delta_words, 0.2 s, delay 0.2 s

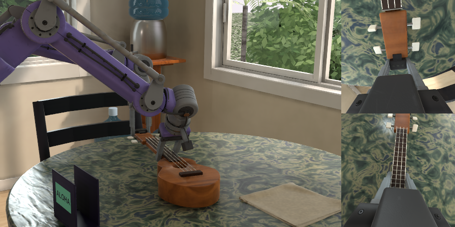R -9 488 1447, -19 82 55, 94 0 33, 36. L -99 493 1703, 0 100 0, -94 0 -33, 43. Camera 534, 0 24 97, 100 -1 0

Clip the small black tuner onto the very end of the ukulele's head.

R up 1 tipaway 1 close 36 L left 1 up 5 away 4 tipaway 0 close 9
